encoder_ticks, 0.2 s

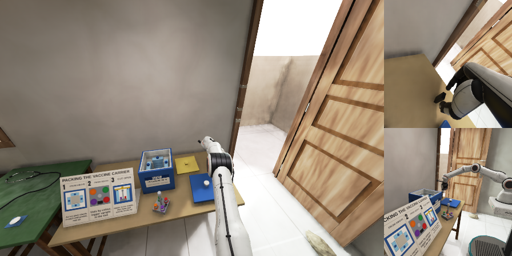R joints 18 64 53 -56 54 64, 812 -335 96, 0 0 -100, 33 -94 0, 22, tips 21 36 176, 21 98 178, 9 62 105, -14 57 94, -30 55 84. Torso joints 525. Base. Camera 30 128 900, 84 -26 -47, -30 -96 0
2247,2781,2648,1415,2664,2773,22,21,36,176,21,98,178,9,62,105,-14,57,94,-30,55,84,525,0,0,2048

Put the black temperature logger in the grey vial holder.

2251,2801,2634,1414,2657,2776,21,21,37,176,21,95,178,9,61,105,-14,57,94,-30,56,84,525,0,0,2048
